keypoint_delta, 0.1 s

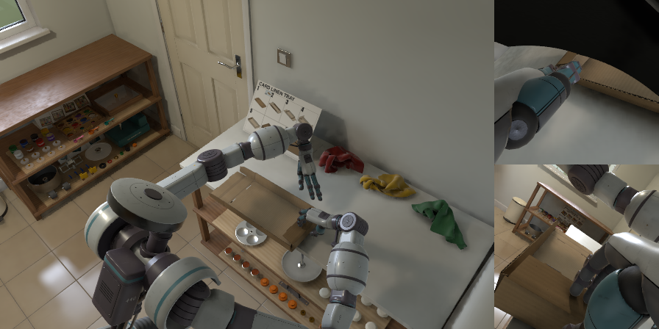R 174 1422 1027, -27 93 26, -69 -38 62, 40, tips 21 28 153, 30 88 155, 5 88 154. L 193 1440 1303, -1 100 -1, -30 0 95, 35, tips 73 -128 92, 38 -178 119, 6 -189 125. Base. Camera 2293, -4 71 71, 100 6 0

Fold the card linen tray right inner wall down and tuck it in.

R500502500497498503503501497t500501500i499500500m500500500 L513528490503499498499500507t500500500i500501501m499500500 B500500500
